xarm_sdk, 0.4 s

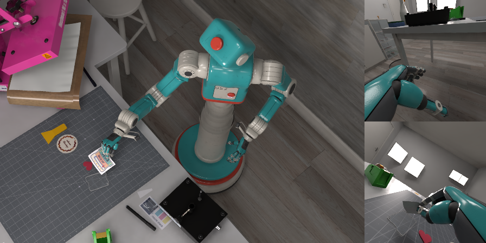R 400 -407 838, 74 -10 -67, 51 -57 65, 0, tips 10 28 81, 11 35 82, 4 29 43, -7 27 39, -14 27 35. L 242 46 674, 7 -73 -68, -100 -8 -2, 63, tips 10 8 81, 14 -69 82, 3 -70 83, -8 -70 80, -19 -69 68. Camera 1087 -145 2436, -48 -1 -88, -10 99 5
right.set_servo_cartesian([399.8, -407.4, 838.3, 135.9, -21.5, 61.6])
right.set_gripper_position(0)
right.move_thumb(9.8, 28.5, 80.8)
right.move_index(10.8, 35.5, 82.4)
right.move_middle(4.2, 29.0, 43.2)
right.move_ring(-6.5, 27.2, 38.5)
right.move_little(-14.4, 26.7, 35.1)
left.set_servo_cartesian([241.8, 45.6, 673.7, -178.5, -46.9, -86.6])
left.set_gripper_position(850)
left.move_thumb(9.9, 7.6, 81.3)
left.move_index(13.9, -69.4, 82.1)
left.move_middle(2.6, -69.7, 82.7)
left.move_ring(-8.3, -70.3, 80.2)
left.move_little(-18.6, -68.6, 67.6)

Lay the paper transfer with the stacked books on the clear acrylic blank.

right.set_servo_cartesian([450.2, -421.4, 808.4, 136.4, -21.4, 57.5])
right.set_gripper_position(3)
right.move_thumb(10.3, 31.4, 79.8)
right.move_index(11.4, 29.2, 79.7)
right.move_middle(4.2, 29.8, 42.4)
right.move_ring(-6.7, 27.7, 37.6)
right.move_little(-14.0, 27.0, 34.4)
left.set_servo_cartesian([241.5, 45.7, 673.7, -178.4, -47.0, -86.7])
